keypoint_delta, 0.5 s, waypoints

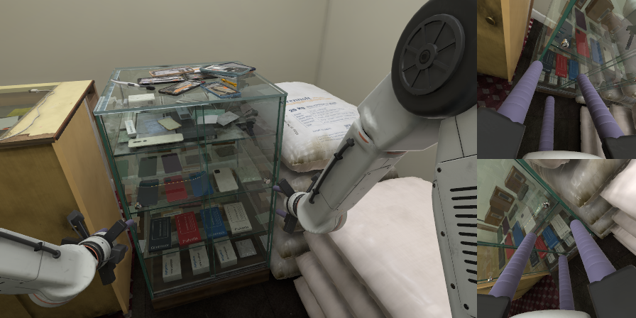R 140 523 618, -16 54 82, 98 -2 21, 67. L -318 534 486, -5 52 85, 67 -61 42, 67. Camera 1193, 0 52 85, 100 0 0

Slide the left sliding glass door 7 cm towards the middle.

R489565534508428536488430528 L520559532454422512486434541
